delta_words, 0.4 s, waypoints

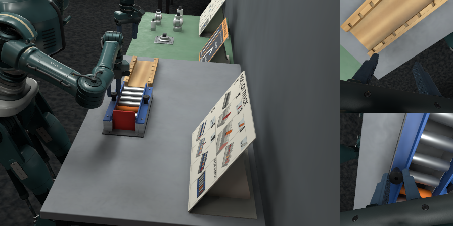R -170 774 1523, 0 100 1, 91 0 42, 25. L -154 707 1944, 0 100 0, -81 0 -58, 66. Base. Camera 858, 3 49 87, 100 -5 0

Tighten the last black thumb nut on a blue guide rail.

R right 0 tipaway 0 open 14 L right 0 B500500500
